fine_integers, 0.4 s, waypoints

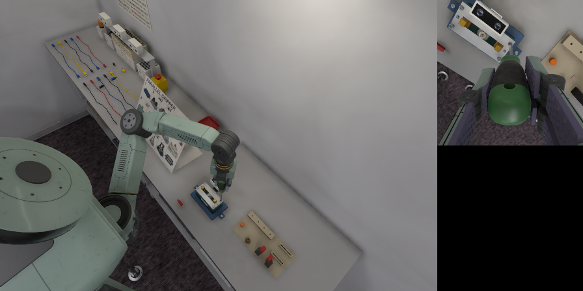R 587 -145 241, 0 0 -100, 51 -86 0, 31. Base. Camera 232 -424 1094, 45 39 -81, 68 -73 3
58716,-14522,24135,30304,8262,4,3061,0,0,0

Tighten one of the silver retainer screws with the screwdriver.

58716,-14522,23735,30248,8512,21,33,7,14,1
